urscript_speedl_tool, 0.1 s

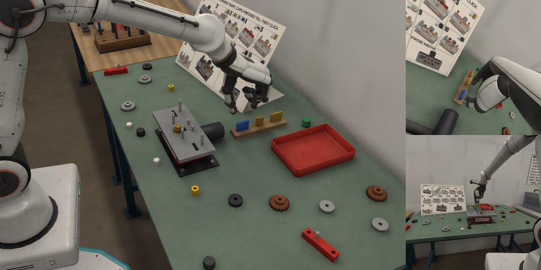R 121 646 921, 1 100 0, 92 -1 40, 27, tips 21 33 176, 21 100 179, 8 62 106, -14 57 94, -30 56 85. Base. Camera 755, 0 64 77, 100 0 0

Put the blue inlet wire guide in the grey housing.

speedl(in_tool([0.003, 0.002, 0.085, 0.00, 0.00, 0.00]), a=5)
rq_move(205)
set_thumb([0.000, 0.000, 0.000])
set_index([0.000, 0.000, 0.000])
set_middle([0.000, 0.000, 0.000])
set_ring([0.000, 0.000, 0.000])
set_little([0.000, 0.000, 0.000])
set_base([0.000, 0.000, 0.00])
